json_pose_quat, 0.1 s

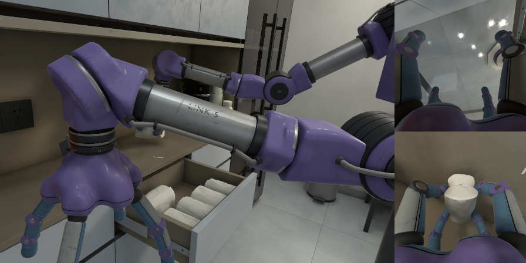R 792 -442 216, 23 -23 -95, 76 65 2, 72, tips 0 -46 178, 46 2 178, 1 46 178, -45 -1 178. L 737 259 212, 0 0 -100, 0 -100 0, 195, tips 0 110 179, 110 0 179, 0 -110 179, -110 0 179. Camera 591 604 535, 1 -95 -30, -100 -3 7
{"right": {"position": [0.792, -0.442, 0.216], "rotation": [0.155, 0.413, 0.896, -0.059], "gripper": 0.072, "thumb": [0.000, -0.046, 0.178], "index": [0.046, 0.002, 0.178], "middle": [0.001, 0.046, 0.178], "ring": [-0.045, -0.001, 0.178]}, "left": {"position": [0.737, 0.259, 0.212], "rotation": [0.000, -1.000, 0.000, 0.000], "gripper": 0.195, "thumb": [0.000, 0.110, 0.179], "index": [0.110, 0.000, 0.179], "middle": [0.000, -0.110, 0.179], "ring": [-0.110, 0.000, 0.179]}}

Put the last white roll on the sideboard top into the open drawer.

{"right": {"position": [0.764, -0.414, 0.218], "rotation": [0.165, 0.341, 0.923, -0.066], "gripper": 0.058, "thumb": [0.000, -0.042, 0.177], "index": [0.040, 0.000, 0.177], "middle": [0.000, 0.041, 0.177], "ring": [-0.041, 0.000, 0.177]}, "left": {"position": [0.736, 0.259, 0.212]}}
